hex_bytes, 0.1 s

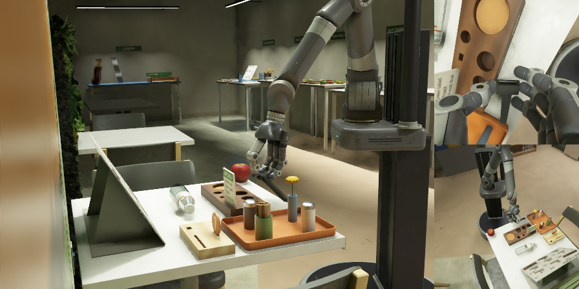R 141 381 1521, -26 96 -9, 77 26 59, 37, tips 0 -29 175, 30 20 177, 0 31 179, -30 20 176. Base. Camera 1214, -1 18 98, 100 3 0

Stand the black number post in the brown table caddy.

81B79F7BB89083E76ADAF800800800800800800800800800800800800800800800
